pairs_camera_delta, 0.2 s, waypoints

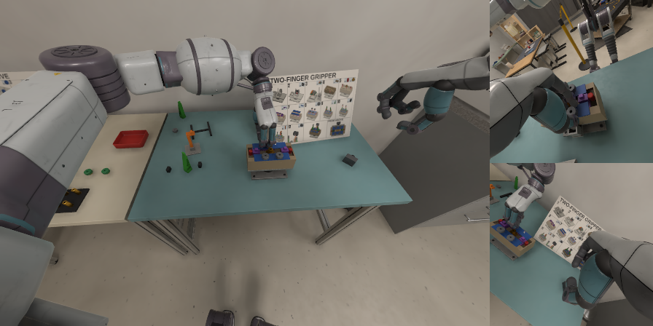R 382 -103 423, 1 63 78, -26 -75 61, 13, tips 24 34 133, 26 82 135, 9 54 93. L 68 -89 630, 2 64 77, -33 -72 61, 17, tips 22 -40 153, 33 -77 154, 8 -77 154. Base. Head 11 51. Camera 561, 0 -63 -77

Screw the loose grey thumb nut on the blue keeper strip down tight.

R: position x=+0 y=+0 z=+0 rotation rx=+0.1 ry=-0.1 rz=+0.0 grip=+1 thumb thumb_x=+0 thumb_y=+0 thumb_z=+0 index index_x=-1 index_y=+1 index_z=+0 middle middle_x=+0 middle_y=+0 middle_z=+0 | L: position x=+1 y=+2 z=-1 rotation rx=-0.2 ry=+17.7 rz=+23.7 grip=-15 thumb thumb_x=+0 thumb_y=-18 thumb_z=-6 index index_x=-1 index_y=+7 index_z=-2 middle middle_x=+0 middle_y=+8 middle_z=-3 | base forward=+0 left=+0 turn_left=+0.0
